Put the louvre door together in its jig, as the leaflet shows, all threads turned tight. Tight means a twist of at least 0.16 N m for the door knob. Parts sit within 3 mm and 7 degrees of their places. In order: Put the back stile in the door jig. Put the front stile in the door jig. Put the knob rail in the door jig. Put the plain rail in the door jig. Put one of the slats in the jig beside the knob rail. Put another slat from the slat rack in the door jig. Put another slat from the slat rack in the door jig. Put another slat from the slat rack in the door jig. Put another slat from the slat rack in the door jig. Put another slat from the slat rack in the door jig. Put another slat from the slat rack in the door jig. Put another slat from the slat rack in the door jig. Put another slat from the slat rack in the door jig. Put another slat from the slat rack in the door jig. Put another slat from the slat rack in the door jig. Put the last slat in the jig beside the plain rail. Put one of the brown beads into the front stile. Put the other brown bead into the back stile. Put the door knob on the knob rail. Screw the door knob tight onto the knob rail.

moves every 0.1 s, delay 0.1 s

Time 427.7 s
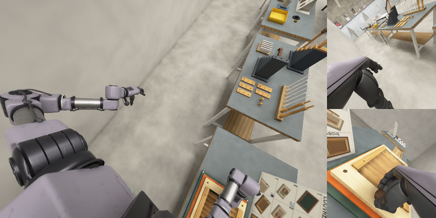C566 R604724191500600502460501408027t515526625i522566625m505568626r488543556l472540551e546649179 L450674346500600500433500426096t515512623i526395624m505394625r484394622l460398603e366593294

R499501500500450499500t500495500m500504500r500499505l501498505
R499500501500448499500t500498500m500501500r500499505l501498506
R499500501500448499500r500499505l500498505
R499500500500447498500r500499505
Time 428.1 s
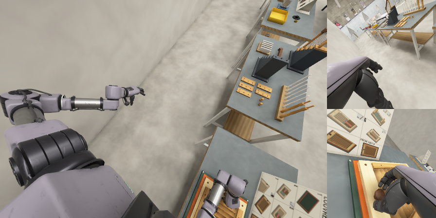C566 R604724192499600502527502404037t515521625i523572625m505573626r488542560l473538556e532653172 L450674346500600500433500426096t515512623i526395624m505394625r484394622l460398603e366592294

R499500500501449498500r500499504l500500502
R499500500501448499500
R499500500501448499500l500500501
R499500500501447498500
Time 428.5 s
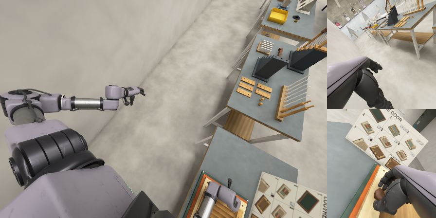C566 R604724192499600501587501451036t515521625i523572625m505572626r489540566l473538559e520651156 L450674346500600500433500426096t515512623i526395624m505394625r484394622l460398603e366592294

R499499500501448498500
R499499499501449499500
R500499499502451500500
R500499499502454499500
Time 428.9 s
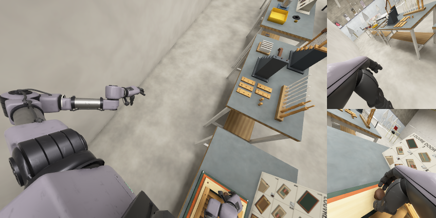C566 R603724192500600500597500525036t515521625i523572625m505572626r489540566l473537559e520645139 L450674346500600500433500426096t515512623i526395624m505394625r484394622l460398603e366592294

R500499499501458499500
R500500499501460500500
R501500499501460500500
R501499500501460500500
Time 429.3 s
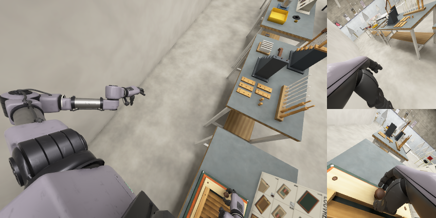C566 R603724191500600501562499579036t515521625i523572625m505572626r489540566l473537559e532638129 L450674346500600500433500426096t515512623i526395624m505394625r484394622l460398603e366592294

R501499500500457500500
R501498500500454500500
R501498500501450500500
R501498500501449501500
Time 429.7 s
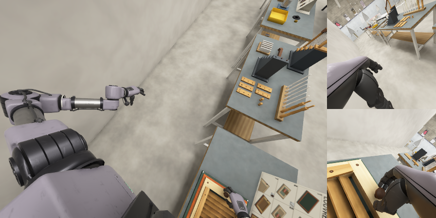C566 R603725191501600500503500600036t515521625i523572625m505572626r489540566l473537559e548634128 L450674346500600500433500426096t515512623i526395624m505394625r484394622l460398603e366593294

R501498500501449501500
R501499500500448500500
R501500500499447500500
R501499501499448500500t500502500m500499500
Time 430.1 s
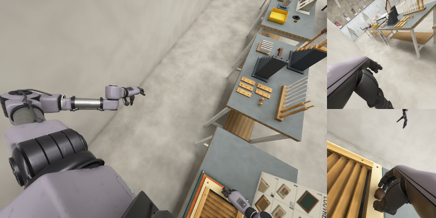C566 R603724191501600502433499574036t515521625i523572625m505572626r489540566l473537559e558637144 L450674346500600500433500426096t515512623i526395624m505394625r484394622l460398603e366593294

R501499502499453501500t500505500i500496500m500495500
R500499501499459501500t500508500i499493500m500492500
R500499501499473500500t500506500i499490500m500493500
Rt500505500i500495500m500494500
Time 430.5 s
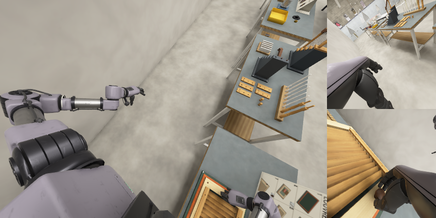C566 R604724191500600503402499520031t515524625i523571625m505570626r489540566l473537559e562641164 L450674346500600500433500426096t515512623i526395624m505394625r484394622l460398603e366593294

Rt500503499i500500499m500497499
Rt501513496i500497498m500494497r500500499l500500499
Rt502521493i499492497m500490495r500500497l500500497
Rt502524492i499489498m500488495
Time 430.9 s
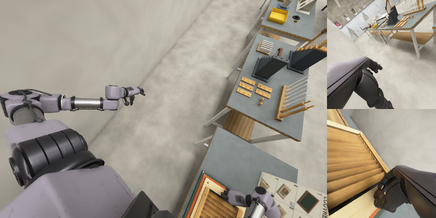C566 R604724191500600502400500504025t515527625i522566625m505566626r489540566l473537559e562642167 L450674346500600500433500426096t515512623i526395624m505394625r484394622l460398603e366593294

Rr500500497
Ri499490497r500500497l500500498
Rl500500498
R499500499r500500497l500500498
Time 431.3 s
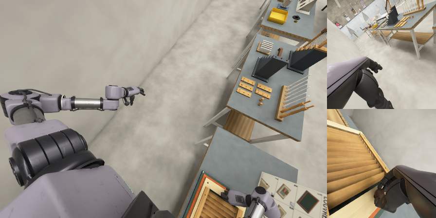C566 R604724191500600502400500504023t515528624i522565625m505566626r489540562l473537556e562642167 L450674346500600500433500426096t515512623i526395624m505394625r484394622l460398603e366593294

Rr500501497l500501498
hold
Rr500501498l500501498
hold
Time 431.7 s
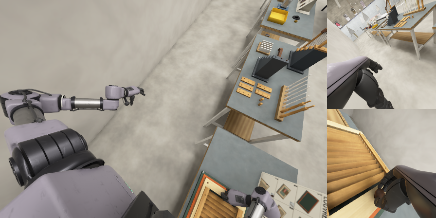C567 R604724190500600502400500505023t515528624i522565625m505566626r488541558l473538553e562642166 L452674346500600500433500426096t515512623i526395624m505394625r484394622l460398603e368592294

R500500500500504500500t503530488i499487496m500485493r500501499l500501498
R499501500500517501500t505539482i499482494m500480491r500501499
R499501499500532501500t505540481m500479490r500501499l500501499
R499501499500543500500i498481493
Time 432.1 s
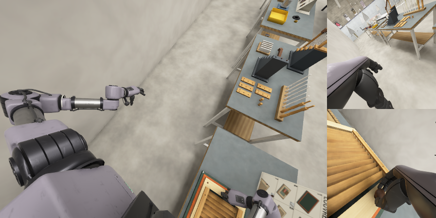C567 R604724190500600501402499522021t514529624i522565625m505566625r488542557l472539551e563641164 L452674346500600500433500426096t515512623i526395624m505394625r484394622l460398603e368592294

R499502500500549500500m500478490
R499502501501552501500
R499502501501552501500
R499502501501552500500
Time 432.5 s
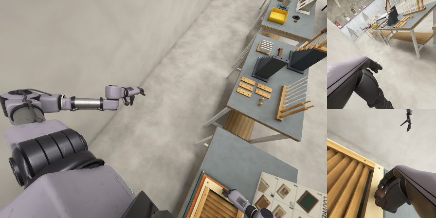C566 R603724191499600501441499581021t513530624i522565625m505566626r488543556l472540551e559638145 L450674346500600500433500426096t515512623i526395624m505394625r484394622l460398603e366592294

R499502501501552500500
R500503501501550500500t508539481
R500503501500549500500
R500502501500546500500
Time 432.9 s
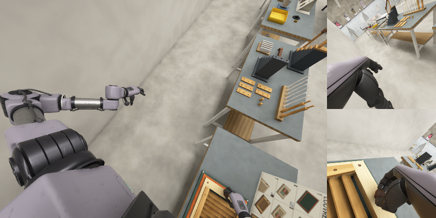C566 R603724191499600501512499599021t514530624i522565625m505566625r488543556l472540551e548634129 L450674346500600500433500426096t515512623i526395624m505394625r484394622l460398603e366592294

R500502501501544500500
R500502501501542499500
R500502501500540499500
R501502501499540500500
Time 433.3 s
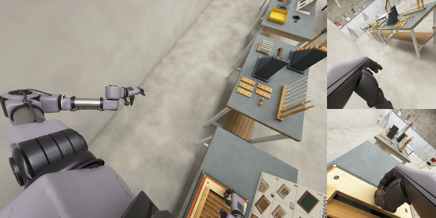C566 R603724192499600502570499572021t514529624i522565625m505566625r488543556l472540551e531639129 L450674346500600500433500426096t515512623i526395624m505394625r484394622l460398603e366593294

R501502501499542500500
R501502501500545500500
R501502500500548500500
R501502500499550500500
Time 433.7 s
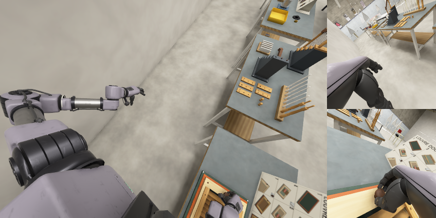C566 R603724192499600502599501515021t515529624i522565625m505566625r488543556l472540551e521645139 L450674346500600500433500426096t515512623i526395624m505394625r484394622l460398603e366593294

R501502500499552500500
R501502500499552501500
R501502500499541501500
R501502499499527501500
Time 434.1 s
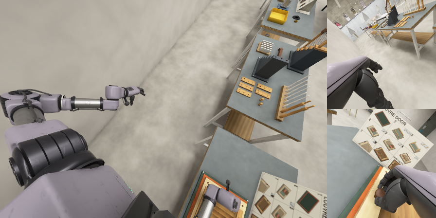C566 R604724192500600502583501445021t514529624i522565625m505566625r488543556l472540551e520651156 L450674346500600500433500426096t515512623i526395624m505394625r484394622l460398603e366593294

R500502499499521501500
R500502499499519501500
R500502499500518500500
R500502499500518500500
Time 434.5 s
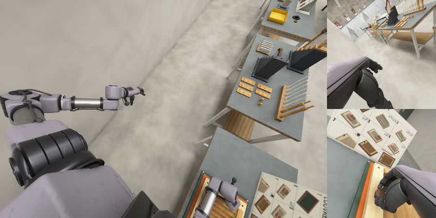C567 R605724191500600502562501421021t514529624i522564625m505565625r488543556l472540551e524652164 L452674346500600500433500426096t515512623i526395624m505394625r484394622l460398603e368592294

R500502499500518501500
R500502499500518501500
R500502499500518501500
R500502499499518501500
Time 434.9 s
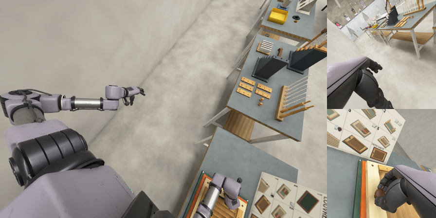C567 R605724191500600502539502408021t514529624i522564625m505565625r488543556l472540551e529653169 L452674346500600500433500426096t515512623i526395624m505394625r484394622l460398603e368592294

R500502499500518501500
R500502499500519501500
R499502499500519501500
R499502499500518501500t510541481
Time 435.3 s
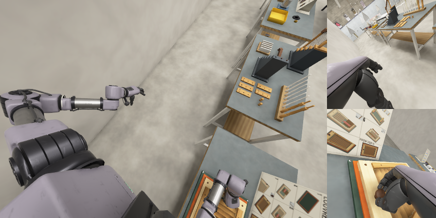C567 R605724191500600502512502401021t512529624i522564624m505566625r488543556l472540551e535652173 L452674346500600500433500426096t515512623i526395624m505394625r484394622l460398603e368592294

R499502499500514501500
R498502499500510501500
R498502499500507500500t512540481i499484494m500479490
R499500500500500500500
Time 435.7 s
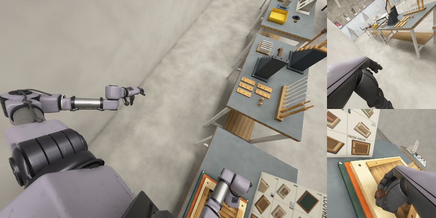C567 R605724191500600502494502400021t511528624i522563624m505566625r488543556l472540551e539651176 L452674346500600500433500426096t515512623i526395624m505394625r484394622l460398603e368592294

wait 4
Rt511538483i499485495m500480491
Rt505520494i499493498m500490496
Rt499500500i500499500m500499500
Rt499499500i500501500m500501500
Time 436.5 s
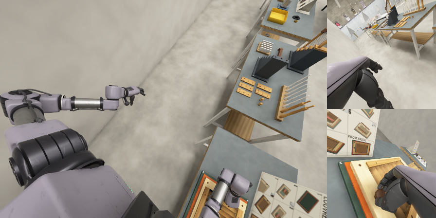C566 R604724192500600502497502400022t513528624i522564625m505566625r488543556l472540551e538651176 L450674346500600500433500426096t515512623i526395624m505394625r484394622l460398603e366593294

hold
R500501500t501500500i500501500m500501500
Ri500501500m500501500
Rt501496499i501506500m500505500r500500501l500500501
Rt502491499i501511500m500508499r500499505l500499504
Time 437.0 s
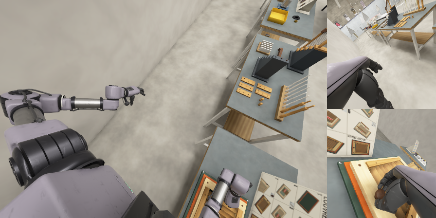C566 R604725192500600502496502400027t513525625i522566625m505568626r488543556l472540551e538651177 L450674346500600500433500426096t515512623i526395624m505394625r484394622l460398603e366593294

Rt502491499i501510500m500508499r500497506l500499504
Rt501495500m500504500r500498507l500499505
Rt501500500i500501500r500499505l500499504
Rt500501501i500499501l500499504
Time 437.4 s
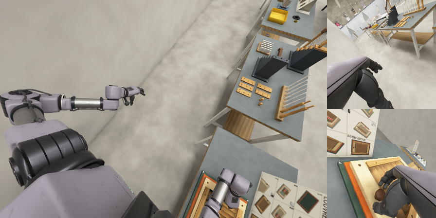C566 R604725191500600502496502400045t515517624i523576625m505576625r489540562l473539555e539651177 L450674346500600500433500426096t515512623i526395624m505394625r484394622l460398603e366593294

R500492501500498500500r500500502
R500480502500496500500t500499500i500501500m500501500
R500472504500491500500t500496500i500504500m500504500
R501471506500486500500t500493500i501508500m500508500
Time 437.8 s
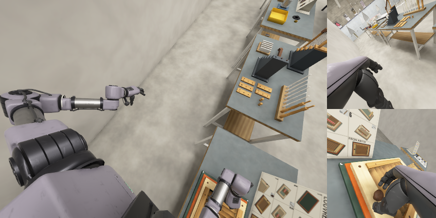C566 R604721192500600502499502400044t515517625i523576626m505576625r489540566l473538559e537652175 L450674346500600500433500426096t515512623i526395624m505394625r484394622l460398603e366593294

R501474508500483500500t500490500i501510500m500510500
R501478509500481500500t500489500i501511500m500511500
R500481510500481500500t500490500i501509500m500509500
R500484509500481500500
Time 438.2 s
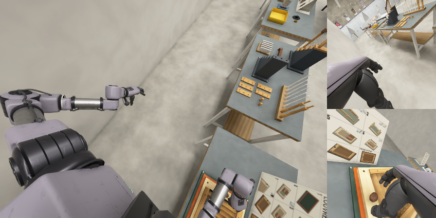C566 R605709195500600502523502403064t515508624i524587626m505587626r489540566l473538559e533652172 L450674346500600500433500426096t515512623i526395624m505394625r484394622l460398603e366593294

R501485509500481500500
R501485509500481500500
R501486509500482500500
R501486509500481500500
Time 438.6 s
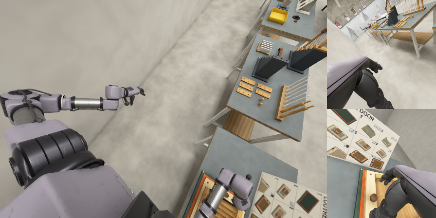C566 R605702199499600502550502413076t514501624i525592626m505592625r489540566l473538559e528653171 L450674346500600500433500426096t515512623i526395624m505394625r484394622l460398603e366592294

R501485509500481500500
R501485508500482500500
R501485509500482500500
R501485509500481499500
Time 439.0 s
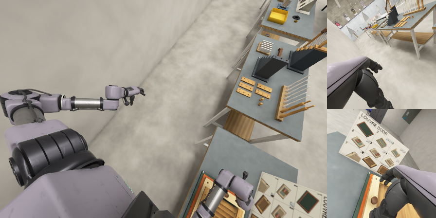C566 R605696203498600501572502430076t514501624i525592626m505592625r489540566l473538559e524653169 L450674346500600500433500426096t515512623i526395624m505394625r484394622l460398603e366593294

R500486509501481499500
R500486508501482500500
R501488507500485500500
R501491506500489500500
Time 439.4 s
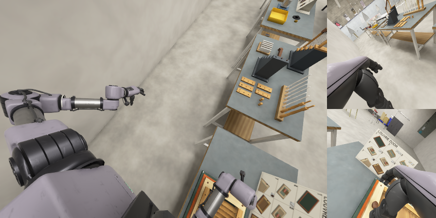C566 R606690206499600501587502451076t514501624i525592626m505592625r489540566l473538559e522653166 L450674346500600500433500426096t515512623i526395624m505394625r484394622l460398603e366592294

R500494504500493500500
hold
hold
hold
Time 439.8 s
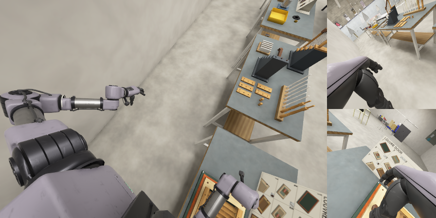C566 R606686209499600500593501464076t514501624i525592626m505592625r489540566l473538559e522653165 L450674346500600500433500426096t515512623i526395624m505394625r484394622l460398603e366593294

hold
hold
hold
hold
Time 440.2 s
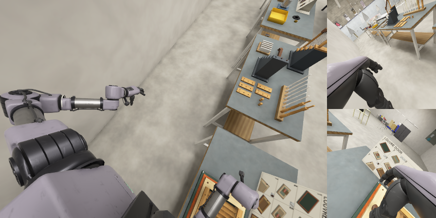C566 R606686208499600500593501464076t514501624i525592626m505592625r489540566l473538559e522653165 L450674346500600500433500426096t515512623i526395624m505394625r484394622l460398603e366593294

hold
hold
hold
hold
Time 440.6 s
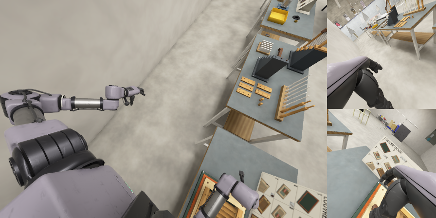C566 R606686208499600500593501464076t514501624i525592626m505592625r489540566l473538559e522653165 L450674346500600500433500426096t515512623i526395624m505394625r484394622l460398603e366593294

done
